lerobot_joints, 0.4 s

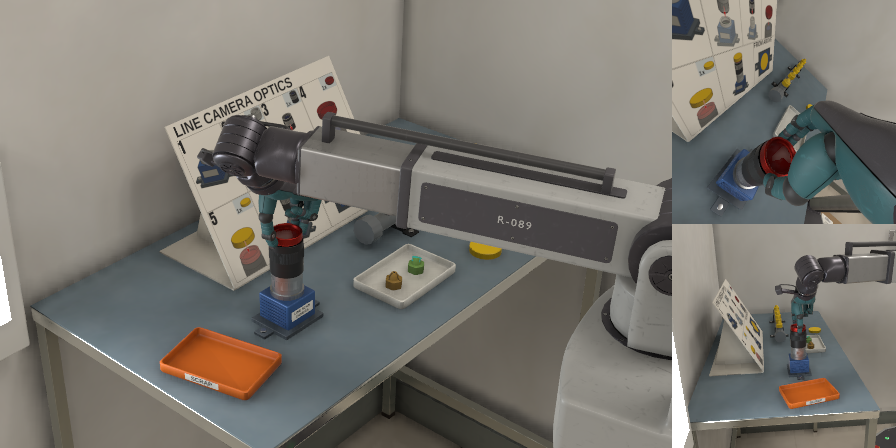R joints -10 92 127 -36 -102 104, 646 -11 168, 0 0 -100, -15 -99 0, 45, tips 15 16 122, 22 77 123, 7 76 123, -8 29 64, -17 31 57. Torso joints 697. Camera -174 1270 1079, 43 -75 -51, -87 -50 1
{"j1.pos": -9.6, "j2.pos": 92.0, "j3.pos": 127.4, "j4.pos": -36.0, "j5.pos": -102.5, "j6.pos": 103.8, "grip.pos": 49, "thumb_x.pos": 15.5, "thumb_y.pos": 16.4, "thumb_z.pos": 121.6, "index_x.pos": 22.2, "index_y.pos": 77.0, "index_z.pos": 122.7, "middle_x.pos": 7.0, "middle_y.pos": 76.3, "middle_z.pos": 122.9, "ring_x.pos": -8.2, "ring_y.pos": 28.7, "ring_z.pos": 64.1, "little_x.pos": -17.3, "little_y.pos": 31.1, "little_z.pos": 56.5, "t1.pos": 696.6}

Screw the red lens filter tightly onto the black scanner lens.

{"j1.pos": -8.7, "j2.pos": 91.9, "j3.pos": 158.7, "j4.pos": -32.5, "j5.pos": -110.8, "j6.pos": 116.7, "grip.pos": 32, "thumb_x.pos": 20.0, "thumb_y.pos": 28.2, "thumb_z.pos": 118.9, "index_x.pos": 21.5, "index_y.pos": 67.8, "index_z.pos": 121.7, "middle_x.pos": 6.0, "middle_y.pos": 66.3, "middle_z.pos": 120.9, "ring_x.pos": -8.7, "ring_y.pos": 29.0, "ring_z.pos": 62.8, "little_x.pos": -16.7, "little_y.pos": 31.2, "little_z.pos": 57.2, "t1.pos": 696.5}
